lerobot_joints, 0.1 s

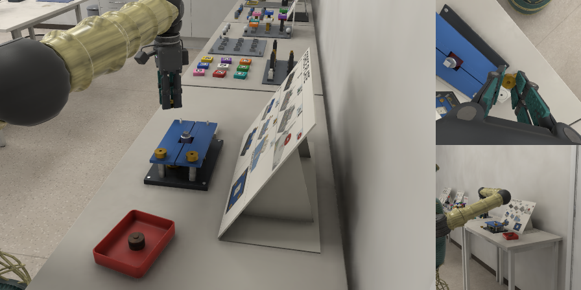R joints 107 9 86 87 107 89 -120, 703 198 941, 0 1 -100, -31 95 1, 23. Torso joints 465. Base. Camera 822 -769 1358, 1 87 -50, 100 0 1
{"j1.pos": 107.3, "j2.pos": 8.9, "j3.pos": 85.9, "j4.pos": 87.1, "j5.pos": 107.4, "j6.pos": 89.2, "j7.pos": -120.2, "grip.pos": 21, "t1.pos": 465.1, "forward.pos": 0.0, "left.pos": 0.0, "turn_left.pos": 0.0}

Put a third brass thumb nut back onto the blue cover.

{"j1.pos": 105.7, "j2.pos": 10.3, "j3.pos": 87.1, "j4.pos": 86.2, "j5.pos": 105.3, "j6.pos": 90.8, "j7.pos": -143.9, "grip.pos": 16, "t1.pos": 465.1, "forward.pos": -0.1, "left.pos": 0.1, "turn_left.pos": 0.0}
